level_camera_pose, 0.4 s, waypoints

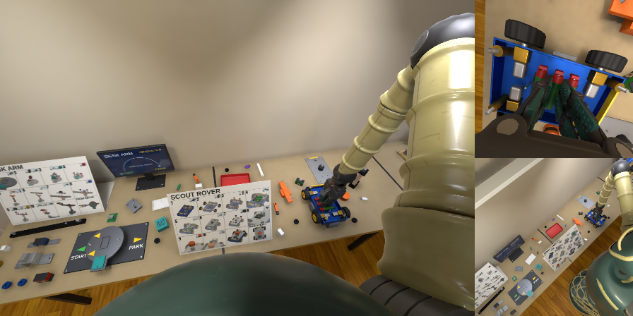R 439 842 475, 0 100 0, -17 0 99, 17. Base. Camera 1674, 0 74 67, 100 0 0
R610710369500600500483500599017 B500500500

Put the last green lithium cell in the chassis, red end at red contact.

R610711369500600500483500599032
